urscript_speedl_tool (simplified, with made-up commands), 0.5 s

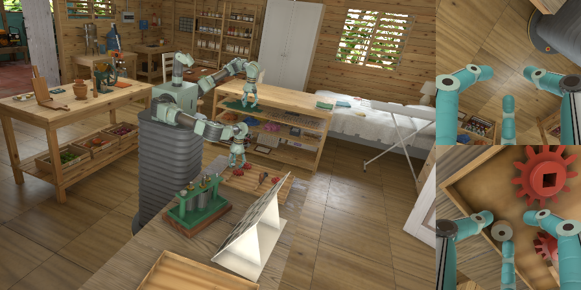R 201 885 1590, 1 100 0, 11 0 -99, 46, tips 0 -31 147, 26 15 147, -27 15 147. L 259 581 1873, 0 100 0, -73 -1 -68, 46, tips 0 31 146, 27 -15 147, -27 -15 147. Base. Camera 910, 5 43 90, 99 -10 0

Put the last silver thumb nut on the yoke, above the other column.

right: speedl(in_tool([-0.010, -0.005, 0.001, 0.00, 0.00, 0.00]), a=5)
right: rq_move(192)
right: set_thumb([0.000, 0.010, -0.002])
right: set_index([-0.012, -0.006, -0.004])
right: set_middle([0.011, -0.007, -0.004])
left: speedl(in_tool([0.000, 0.000, 0.000, 0.00, 0.00, 0.00]), a=5)
left: rq_move(173)
left: set_thumb([0.000, 0.000, 0.000])
left: set_index([0.000, 0.000, 0.000])
left: set_middle([0.000, 0.000, 0.000])
set_base([0.000, 0.000, 0.000])
